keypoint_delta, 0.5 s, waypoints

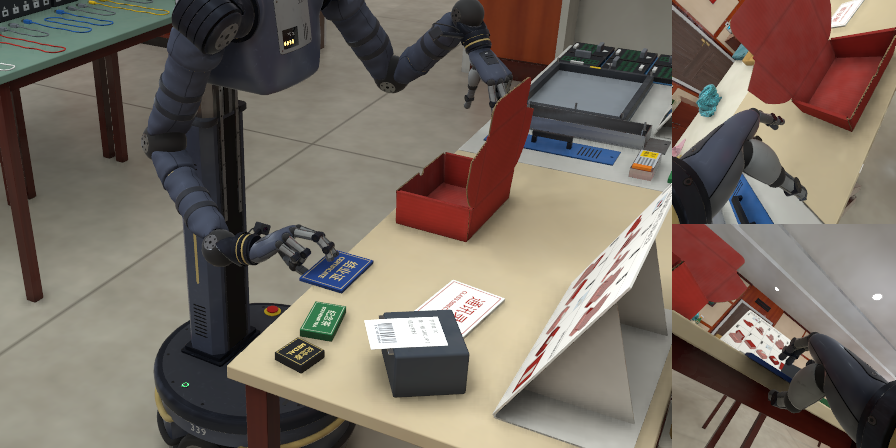R -12 819 1410, 80 41 -44, 36 -91 -19, 49, tips 15 15 124, 24 79 126, 6 79 125, -10 40 66, -21 39 60. L 342 682 1871, 0 100 0, -50 0 87, 96, tips 15 12 123, 24 -106 124, 6 -106 125, -10 -40 66, -21 -39 60. Base. Camera 1624, 1 46 89, 100 -1 0

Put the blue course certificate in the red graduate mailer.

R501500499504489499495513504t500507500i500491500m500494500r500501500l500500500 L499499499501501501501501501t500500500i500500500m500501500r500500500l500500499 B500500500
